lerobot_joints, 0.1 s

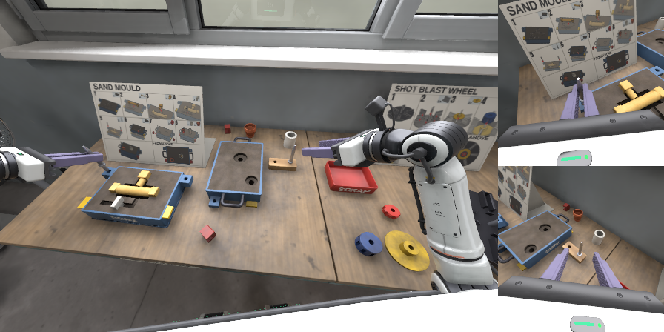R joints 13 34 4 131 -134 87 3, 504 -249 167, 70 30 -64, 40 -92 0, 60. L joints 18 44 17 84 -105 76 -44, 580 450 127, 70 -41 -59, -50 -86 0, 11. Torso joints 347. Base. Head -6 48. Camera 148 -8 513, 66 -7 -75, -10 -99 0
{"right_j1.pos": 12.6, "right_j2.pos": 33.9, "right_j3.pos": 4.0, "right_j4.pos": 131.2, "right_j5.pos": -133.5, "right_j6.pos": 86.8, "right_j7.pos": 3.4, "right_grip.pos": 47, "left_j1.pos": 18.5, "left_j2.pos": 43.7, "left_j3.pos": 16.7, "left_j4.pos": 84.0, "left_j5.pos": -105.2, "left_j6.pos": 75.8, "left_j7.pos": -44.2, "left_grip.pos": 9, "t1.pos": 346.5, "forward.pos": 0.0, "left.pos": 0.0, "turn_left.pos": 0.0, "pan.pos": -6.0, "tilt.pos": 48.5}

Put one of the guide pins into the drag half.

{"right_j1.pos": 12.6, "right_j2.pos": 33.9, "right_j3.pos": 4.0, "right_j4.pos": 131.3, "right_j5.pos": -133.5, "right_j6.pos": 86.8, "right_j7.pos": 3.4, "right_grip.pos": 47, "left_j1.pos": 18.1, "left_j2.pos": 43.3, "left_j3.pos": 16.5, "left_j4.pos": 83.7, "left_j5.pos": -105.3, "left_j6.pos": 75.2, "left_j7.pos": -44.7, "left_grip.pos": 5, "t1.pos": 346.6, "forward.pos": 0.0, "left.pos": 0.0, "turn_left.pos": 0.0, "pan.pos": -6.0, "tilt.pos": 48.5}
